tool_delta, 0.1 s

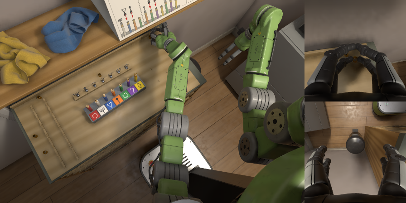R 467 820 485, 0 100 0, -83 0 -56, 126, tips 18 -74 147, 18 74 147, -18 74 147, -18 -74 147. L 89 840 589, -31 57 76, 92 0 38, 0, tips 19 6 146, 18 -5 145, -18 -12 146, -18 13 146. Base. Camera 894, 8 96 27, 100 -8 0

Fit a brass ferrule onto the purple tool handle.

R500500500500500500500 L509472464489500508500t500494497i500510495m500511496r500488495 B500500500
